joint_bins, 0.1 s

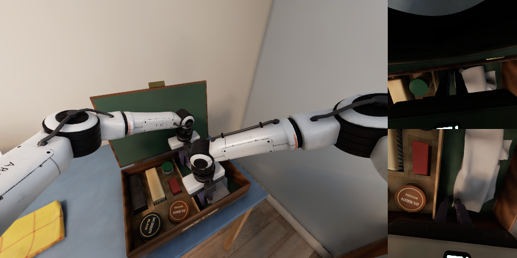R joints 101 7 -117 96 95 -68 54, 413 -16 23, 5 -9 -99, 54 -84 11, 24. L joints 90 11 -108 60 -85 73 -98, 587 92 23, 7 5 -100, 54 -84 0, 15. Torso joints 360. Base. Head 5 35. Camera 158 8 527, 82 7 -57, 9 -100 0

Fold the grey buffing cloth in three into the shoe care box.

128 128 128 127 128 127 128 32 128 128 128 128 128 128 128 29 128 128 128 128 128 128
